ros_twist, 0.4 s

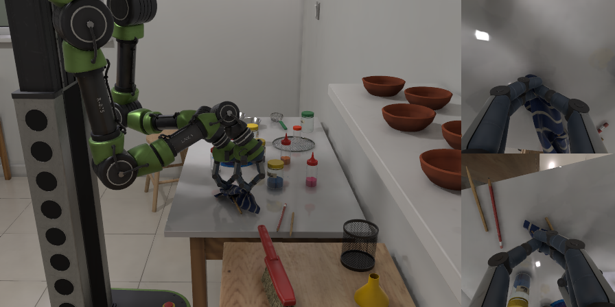R 461 -22 92, 0 0 -100, -100 6 0, 0, tips 0 -3 141, 12 2 143, -12 6 145. L 384 106 35, 0 0 -100, 99 15 0, 0, tips 0 3 141, 12 -2 143, -12 -8 145. Base. Camera 507 -1347 728, -7 93 -37, 100 7 -1

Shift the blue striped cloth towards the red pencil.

right_twist: {linear: {x: 0.018, y: 0.014, z: -0.011}, angular: {x: 0.00, y: 0.00, z: 0.00}}
right_gripper: {position: 0.000}
right_thumb: {thumb_x: 0.000, thumb_y: 0.000, thumb_z: 0.000}
right_index: {index_x: 0.000, index_y: 0.000, index_z: 0.000}
right_middle: {middle_x: 0.000, middle_y: 0.000, middle_z: 0.000}
left_twist: {linear: {x: 0.010, y: 0.004, z: -0.001}, angular: {x: 0.00, y: 0.00, z: 0.00}}
left_gripper: {position: 0.000}
left_thumb: {thumb_x: 0.000, thumb_y: 0.000, thumb_z: 0.000}
left_index: {index_x: 0.000, index_y: 0.000, index_z: 0.000}
left_middle: {middle_x: 0.000, middle_y: 0.000, middle_z: 0.000}
cmd_vel: {linear: {x: 0.000, y: 0.000}, angular: {z: 0.000}}
